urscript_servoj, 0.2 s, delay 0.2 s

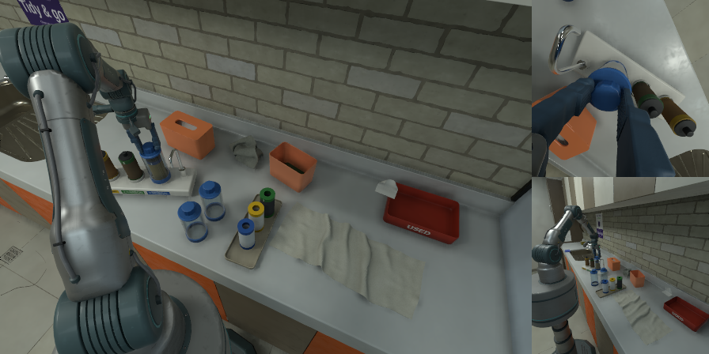R joints -49 45 86 0 48 5, 438 477 210, 0 0 -100, -70 71 0, 40. Torso joints 391. Base. Camera 49 -263 901, 56 33 -76, 53 -85 1
servoj([-0.8631, 0.7821, 1.5066, 0.0023, 0.8450, 0.0794])
rq_move(141)
set_torso([0.391])
set_base([0.000, 0.000, 0.0000])

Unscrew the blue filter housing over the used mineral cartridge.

servoj([-0.8580, 0.7625, 1.5444, 0.0054, 0.8296, -0.3945])
rq_move(168)
